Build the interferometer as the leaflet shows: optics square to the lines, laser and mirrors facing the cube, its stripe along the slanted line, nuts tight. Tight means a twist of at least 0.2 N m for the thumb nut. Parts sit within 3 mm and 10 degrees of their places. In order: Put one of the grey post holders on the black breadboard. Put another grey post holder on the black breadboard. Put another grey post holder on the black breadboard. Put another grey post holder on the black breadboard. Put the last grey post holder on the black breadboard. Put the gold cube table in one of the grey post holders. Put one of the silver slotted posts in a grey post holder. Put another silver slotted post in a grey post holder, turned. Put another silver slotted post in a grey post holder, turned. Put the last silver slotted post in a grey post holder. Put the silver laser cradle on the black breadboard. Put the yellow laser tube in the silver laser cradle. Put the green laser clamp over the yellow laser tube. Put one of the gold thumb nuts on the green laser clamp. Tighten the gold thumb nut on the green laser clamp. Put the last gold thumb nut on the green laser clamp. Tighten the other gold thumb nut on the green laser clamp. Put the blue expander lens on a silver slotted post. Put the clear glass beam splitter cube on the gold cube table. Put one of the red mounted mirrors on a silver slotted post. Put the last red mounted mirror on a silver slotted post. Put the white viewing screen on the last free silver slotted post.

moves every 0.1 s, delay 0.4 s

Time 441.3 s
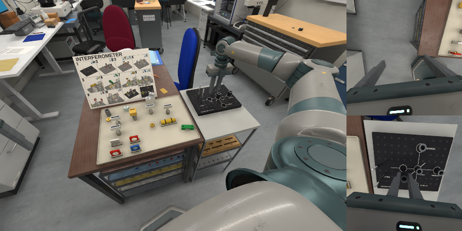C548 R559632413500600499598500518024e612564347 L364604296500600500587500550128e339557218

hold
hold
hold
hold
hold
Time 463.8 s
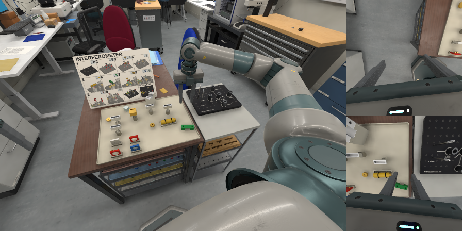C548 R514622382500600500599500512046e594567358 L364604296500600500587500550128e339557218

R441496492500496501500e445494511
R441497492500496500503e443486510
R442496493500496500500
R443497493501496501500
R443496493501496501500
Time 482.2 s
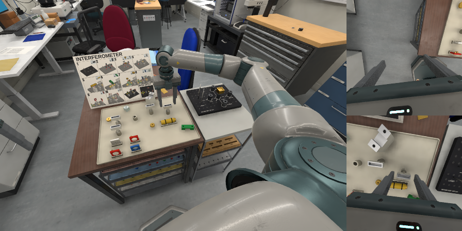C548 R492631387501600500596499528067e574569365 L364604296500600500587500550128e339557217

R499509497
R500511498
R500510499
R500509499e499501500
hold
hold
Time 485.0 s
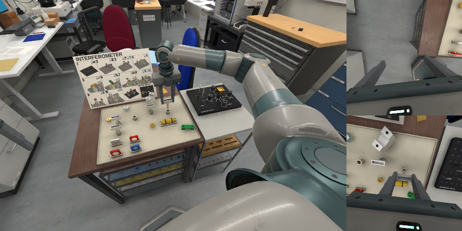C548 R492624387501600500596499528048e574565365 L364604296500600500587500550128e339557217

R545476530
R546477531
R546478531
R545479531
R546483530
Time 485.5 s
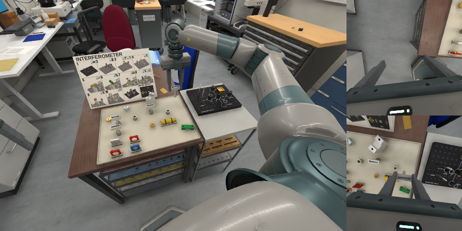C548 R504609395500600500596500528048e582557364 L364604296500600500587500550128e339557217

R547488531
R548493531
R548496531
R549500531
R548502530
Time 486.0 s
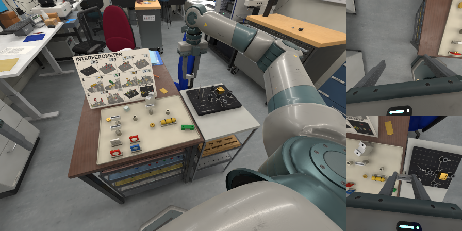C548 R523600408500600499596500528048e591553361 L364604296500600500587500550128e339557217

R547508529501501500500
R547513529
R546519529501502500500
R544523528501502499500
R538528524501502499500
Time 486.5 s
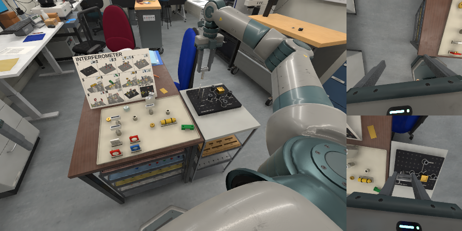C548 R544599422500600499596500528048e596552358 L364604296500600500587500550128e339557217

R529531519
R517533512
R508532506
R502527501
R500520499501501500500
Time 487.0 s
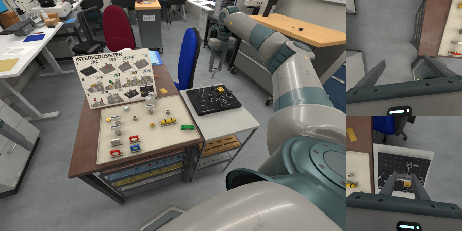C548 R563607434500600499597500526048e597554358 L364604296500600500587500550128e339557217

R500511498
R500504499
hold
hold
hold
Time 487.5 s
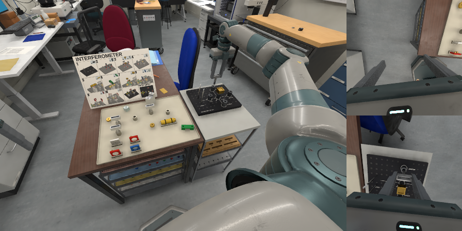C548 R568621438501600500597500526048e596559358 L364604296500600500587500550128e339557217

hold
hold
R499498498
hold
hold
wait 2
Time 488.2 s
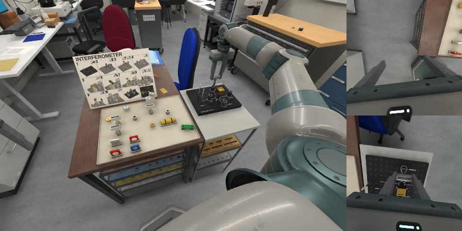C548 R568622438500600500597500525048e596560357 L364604296500600500587500550128e339557217

R499499498500499500500
R499500499
R499502499
R499503499500499500500
R500504499
R500505499
R500505499
R500505498
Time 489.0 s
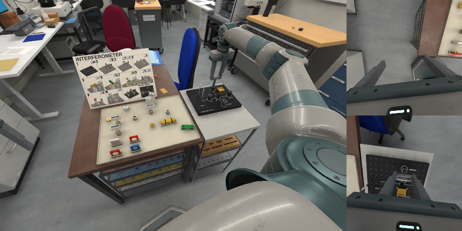C548 R567622438500600500597500526048e596560358 L364604296500600500587500550128e339557217

R500505498
R500505498
R500505499
R500505499
R500505499
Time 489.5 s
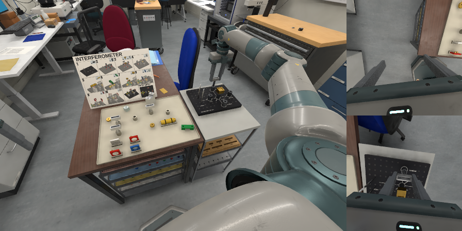C548 R567626438500600500596500527048e596561357 L364604296500600500587500550128e339557217

R500505498
R500505498
R500505498
R500505499
R500505499
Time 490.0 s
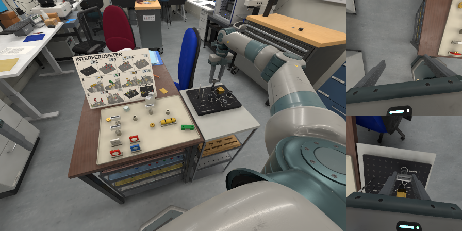C548 R567628438500600500596500526048e596562357 L364604296500600500587500550128e339557217

R500505499
R500505498
R500504498
R500503498
R500502498
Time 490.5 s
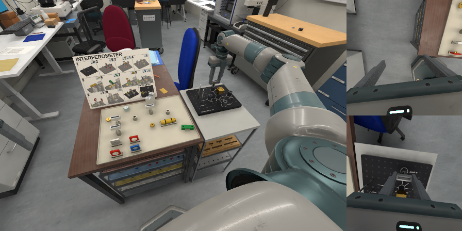C548 R567631438500600500596500526048e596563357 L364604296500600500587500550128e339557217

hold
hold
R500500498500500500515
hold
R500500499
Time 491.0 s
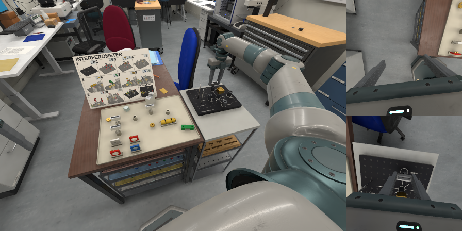C548 R567633438500600500596500526048e596564357 L364604296500600500587500550128e339557217

hold
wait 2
R499491499
R499482498
R499469498
R500460498
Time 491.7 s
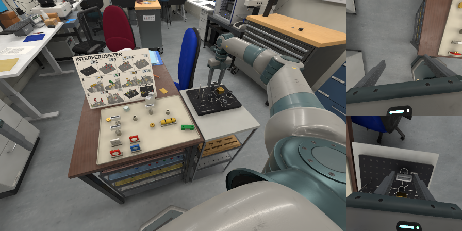C548 R567634438500600500596500526063e596564357 L364604296500600500587500550128e339557217

R498453498e496478504
R494451496
R484459491
R473470485
R462484479
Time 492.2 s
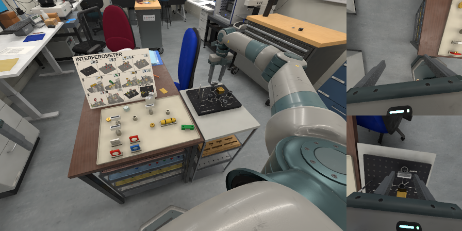C548 R567626437500600500596500526063e597561357 L364604296500600500587500550128e339557217

R454493476
R450498473
R449499473
R449498473
R449498473
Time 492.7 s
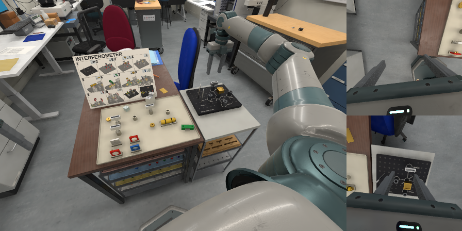C548 R557610433500600501596499526063e597554358 L364603296500600500587500550128e339557218

R448499473
R448500472
R449502472
R449503472
R449505472
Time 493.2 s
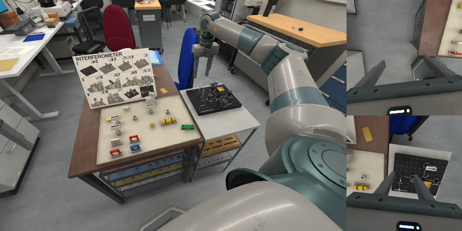C548 R538610423501600501596499526063e593556359 L364603296500600500587500550128e339557218

R449506472500499500500
R449507472
R450507473
R450507473
R451507473499499501503
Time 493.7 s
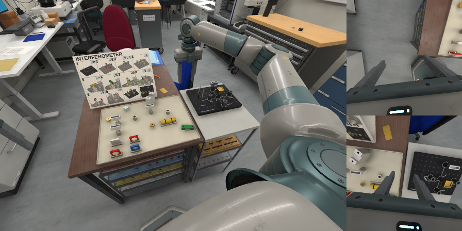C548 R515611412501600500596499526063e584557363 L364604296500600500587500550128e339557217

R451507473
R450507474
R450507473
R450508474500499500500
R457513477
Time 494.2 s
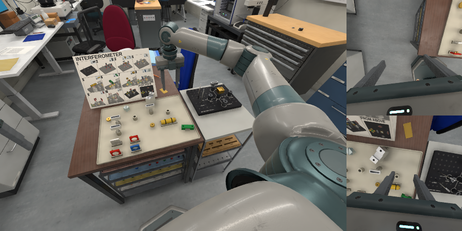C548 R494614400501600501596499527066e571560367 L364604296500600500587500550128e339557217

R465518482
R479525489
R489527494
R497526497
R500520498
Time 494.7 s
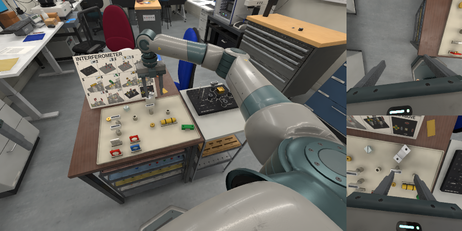C548 R472618389501600500596499529066e554563368 L364604296500600500587500550128e339557217

R501512499
hold
hold
hold
hold
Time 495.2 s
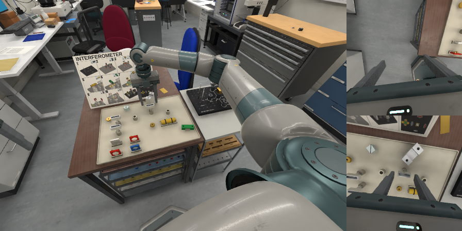C548 R467629387501600500596499529066e549568368 L364604296500600500587500550128e340557217

hold
hold
R502500500
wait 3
R501502499
R500506499
R500510499
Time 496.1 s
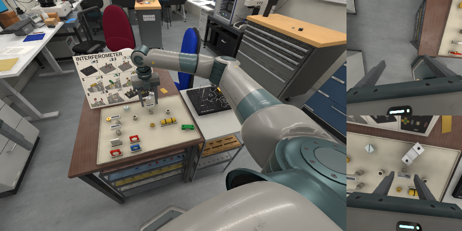C548 R467631387501600500596499529066e550569368 L364604296500600500587500550128e340557217

R500512499
R501511499
R501509499
R501505499
hold
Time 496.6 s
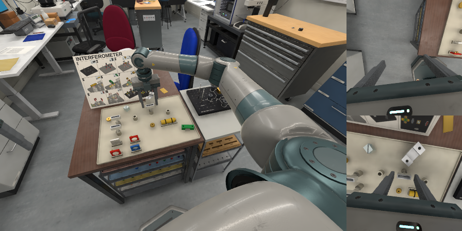C548 R467633387501600500596499529066e550570368 L364604296500600500587500550128e339557217

R501500500
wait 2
R501499499500500500460
R501499499500500500460
R501499499500500500460
R501499499500500501490
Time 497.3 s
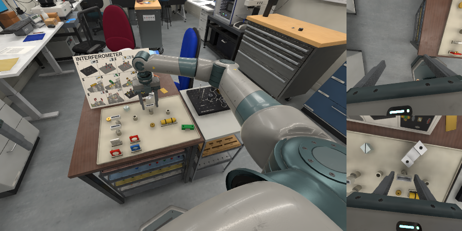C548 R467636387501600500596499529066e550572367 L364604296500600500587500550128e340557217

R501499499500500501490
R501499500500500500490
hold
hold
R500499499
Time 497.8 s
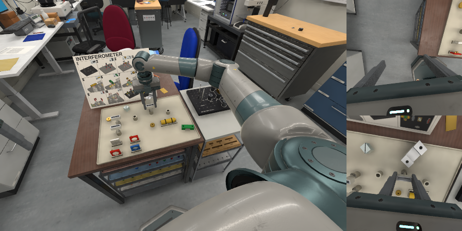C548 R467636387501600500596499529048e550572367 L364604296500600500587500550128e340557217

hold
hold
hold
R501491499
R501482499
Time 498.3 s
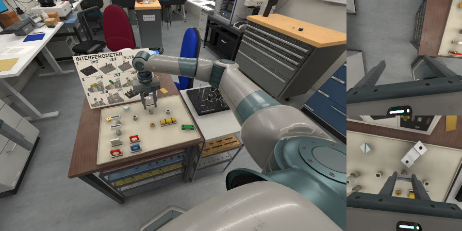C548 R467636387501600500596499529048e550572367 L364604296500600500587500550128e340557217

R501469500
R501459499
R503451500
R507449501500501500500
R518454504500505500500
R530463507500510500500
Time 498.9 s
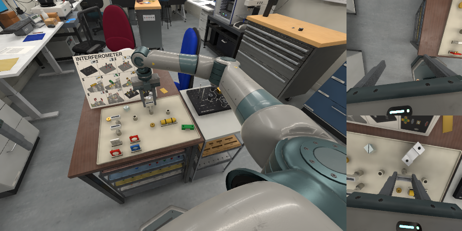C548 R467630387501600500596499529048e550570368 L364604296500600500587500550128e340557217

R543473511500514500500
R550480513500517500500
R555484514500518500500
R557485513500518500500e546491493
R557485514500518500500
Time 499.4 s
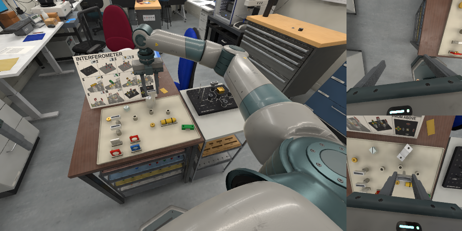C548 R473611388501600500598499522048e554560369 L364604296500600500587500550128e340557218

R557485514500518500500
R557485515499518500500
R556485515499518500500
R556486515500518500500
R556488515500518499500
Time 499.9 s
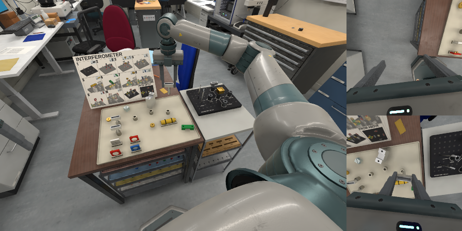C548 R496605395500600501600500495048e573556366 L364604296500600500587500550128e339557217

R556491515500519499500
R556494515500521499500
R557497515500521500500
R557499515500522500500
R557500515500521500500
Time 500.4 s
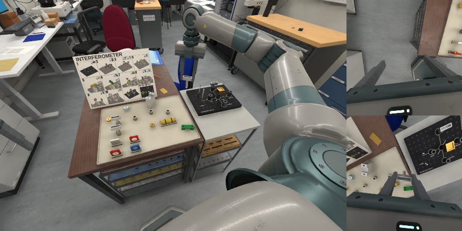C548 R520600401500600500595500469048e590554361 L364604296500600500587500550128e339557217

R557499516501522499500
R556499516501522499500
R556500516501522499500
R555504516500521500500
R555508516500521500500
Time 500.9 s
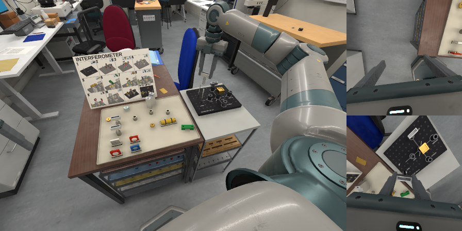C548 R544599408500600499580500441048e604554354 L364604296500600500587500550128e339557217

R554511516500522500500
R554513516501522499500
R553514516501522499500
R551516516501521499500
R542522513501517500500e505502497
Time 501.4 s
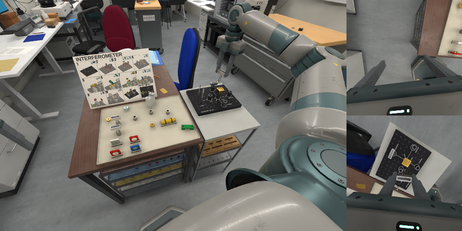C548 R568601416500600499557499418048e613554347 L364604296500600500587500550128e339557218

R531528509501512500500e504503497
R517531505
R508532501
R502527499500501499500
R500521499
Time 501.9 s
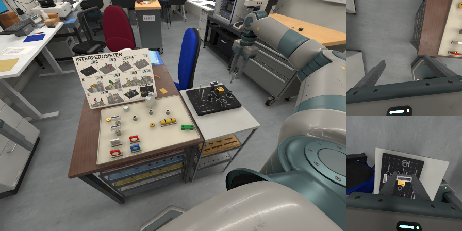C548 R591611423499600499529499404048e618555343 L364604296500600500587500550128e339557218

R499512499
hold
hold
hold
hold
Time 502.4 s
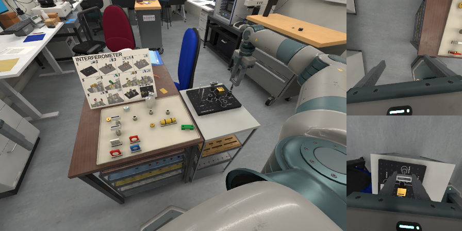C548 R593622424500600499526499404048e619558343 L364604296500600500587500550128e339557217

hold
hold
R499498498
R498497498
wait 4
R500499498
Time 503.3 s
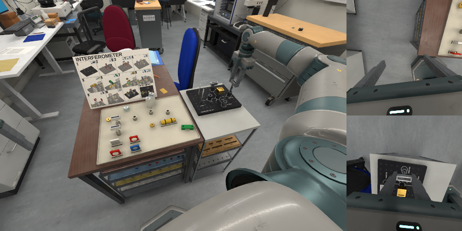C548 R592623424500600499526499404048e619558343 L364604296500600500587500550128e339557217

R500500498
R500502498
R500503498
R500503499
R500504499501500501500
R500504499
R500504498
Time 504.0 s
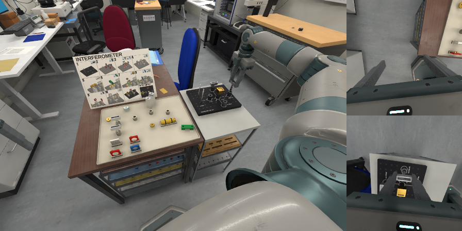C548 R592623424500600499526499404048e619558343 L364604296500600500587500550128e339557218

R500504498500500500500
R500505499
R499505499
R499505499
R499505499
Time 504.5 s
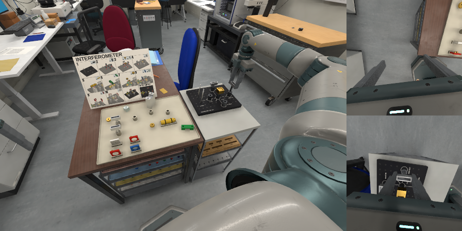C548 R592626424500600500526500404048e620559342 L364604296500600500587500550128e339557218

R500505499
R500504499
R500504499
R499504499
R499505498
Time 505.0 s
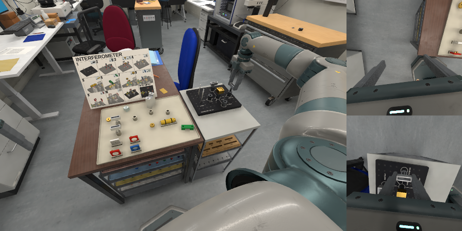C548 R592629424500600500526500404048e619559342 L364604296500600500587500550128e339557218

R500504498
R500504498
R500503499
R500503499
R499502499
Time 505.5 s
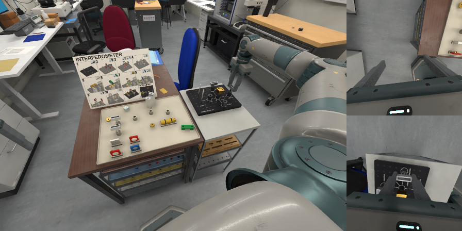C548 R592631424500600500526500404048e619560342 L364604296500600500587500550128e339557218

hold
hold
hold
R500499499500500500514
hold
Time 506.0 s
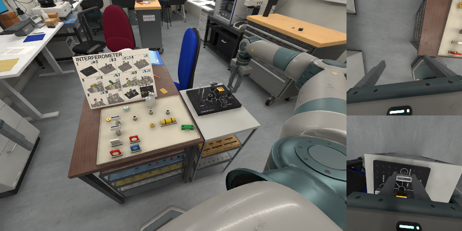C548 R592633424500600500526500404048e619561342 L364604296500600500587500550128e339557217

hold
hold
hold
hold
R499490498
R499481498
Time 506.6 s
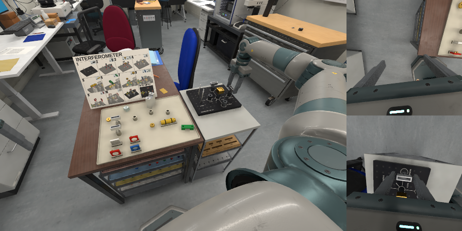C548 R593634424500600500526500404062e619561342 L364604296500600500587500550128e339557218

R500468498
R500460498
R497454497
R491454495500499500500
R479463491500494500500
R467474486500489500500
R455486482500485500500
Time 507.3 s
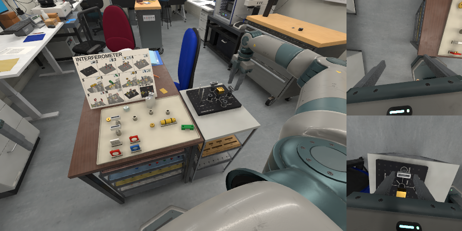C548 R592625424500600500526500404062e620559342 L364604296500600500587500550128e339557218

R449493480500484500500
R445497479500484500500
R444498478499484500500e486499512
R444497478499484500500
R444497478499483500500
